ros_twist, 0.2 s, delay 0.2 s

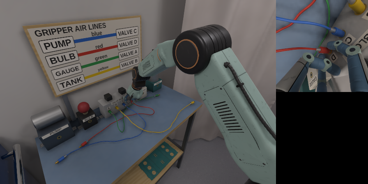R 582 -229 51, 38 -9 -92, 89 -23 39, 32, tips 0 28 103, 19 10 146, -19 10 146. Base. Camera 142 269 564, 51 -66 -55, -80 -60 -3

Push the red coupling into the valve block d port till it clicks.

twist: {linear: {x: -0.045, y: 0.011, z: -0.009}, angular: {x: -0.03, y: -0.13, z: 0.09}}
gripper: {position: 0.031}
thumb: {thumb_x: 0.000, thumb_y: 0.000, thumb_z: 0.000}
index: {index_x: 0.000, index_y: 0.000, index_z: 0.000}
middle: {middle_x: 0.000, middle_y: 0.000, middle_z: 0.000}
cmd_vel: {linear: {x: 0.000, y: 0.000}, angular: {z: 0.00}}
